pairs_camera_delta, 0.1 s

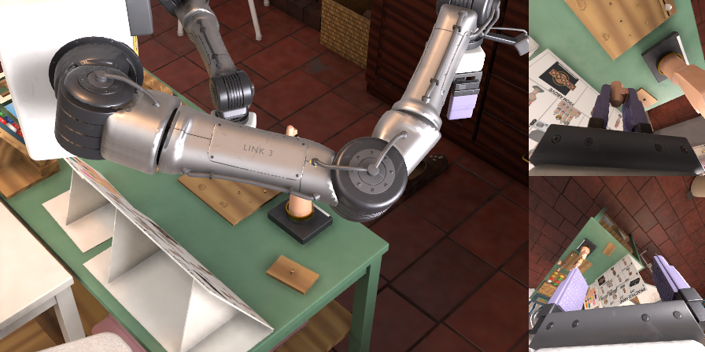R 302 -139 1275, 2 72 69, 14 69 -71, 94. L -66 -46 1695, 1 72 69, 100 6 -8, 21. Camera 1350, -2 -72 -69

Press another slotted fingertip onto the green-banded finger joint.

R: position x=+0 y=+0 z=+0 | L: position x=+46 y=-26 z=-34 rotation rx=-0.2 ry=-9.6 rz=-9.4 grip=-21
